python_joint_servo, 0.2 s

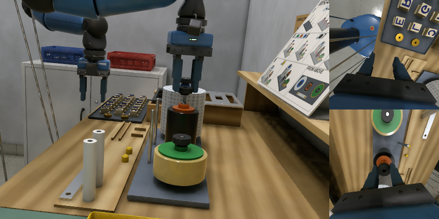R joints -9 17 86 0 -103 -96, 535 -143 186, 0 0 -100, -97 -26 0, 33. L joints -34 -24 111 0 -87 -51, 247 106 83, -1 1 -100, 99 10 -1, 52. Torso joints 843. Base. Camera 525 -860 303, -5 97 -24, 99 7 8
right.servo_j([-0.159, 0.301, 1.505, -0.004, -1.805, -1.672])
right.gripper.move(0.033)
left.servo_j([-0.585, -0.419, 1.935, -0.001, -1.525, -0.886])
left.gripper.move(0.052)
torso.move(0.843)
base.move(0.000, 0.000, 0.000)

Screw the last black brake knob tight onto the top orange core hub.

right.servo_j([-0.157, 0.303, 1.497, -0.004, -1.799, -1.674])
right.gripper.move(0.000)
